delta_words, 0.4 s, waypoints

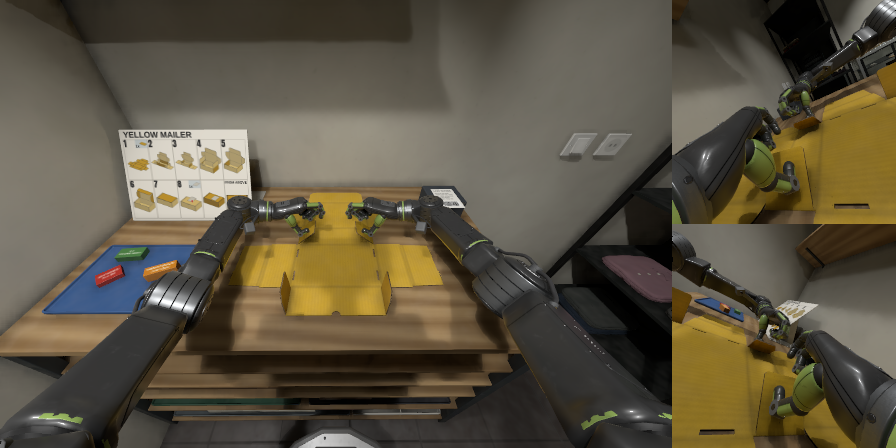R 58 452 528, -66 75 2, -72 -64 28, 30, tips 16 16 107, 16 78 108, 6 44 74, -10 40 66, -22 39 60. L -61 451 528, 67 74 3, -71 65 -28, 30, tips 17 -16 107, 16 -78 108, 7 -43 74, -10 -40 66, -21 -39 60. Base. Head 0 40. Camera 502, 0 64 76, 100 0 0

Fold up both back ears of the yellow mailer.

R left 13 down 21 near 1 tipleft 2 open 1t500499500i500500500m500500500l500500500 L right 14 down 21 near 1 tipright 1 open 1t500501500i500500500m500500500r500500500l500500500
